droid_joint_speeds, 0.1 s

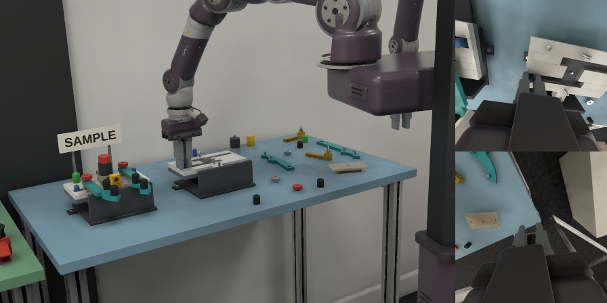R joints -7 43 29 96 -1 11 8, 422 -145 122, 1 0 -100, -1 -100 0, 22. L joints 37 67 18 64 0 31 -21, 444 481 77, 1 1 -100, 28 -96 0, 12. Torso joints 907. Base. Camera -1039 715 527, 94 -22 -27, -25 -97 -5

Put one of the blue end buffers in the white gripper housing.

[0.00, 0.00, 0.00, 0.00, 0.00, 0.00, -0.01, 0.77, 0.00, -0.01, 0.00, 0.01, 0.00, -0.01, 0.00, 0.71, 0.000, 0.000, 0.000, 0.00]
